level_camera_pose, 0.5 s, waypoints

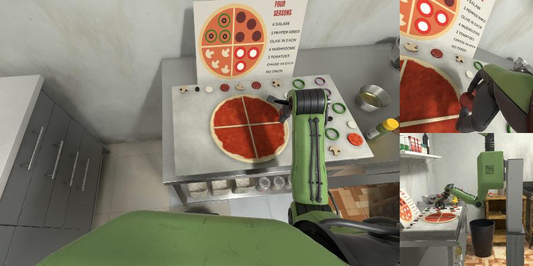R 299 585 391, 0 100 0, 46 0 89, 21, tips 17 22 107, 17 71 108, 6 45 65, -10 42 58. Camera 1583, 0 88 47, 100 0 0
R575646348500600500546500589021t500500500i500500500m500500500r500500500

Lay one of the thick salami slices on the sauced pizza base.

R568650349500600500536500593006t500503499i501495499r500499500
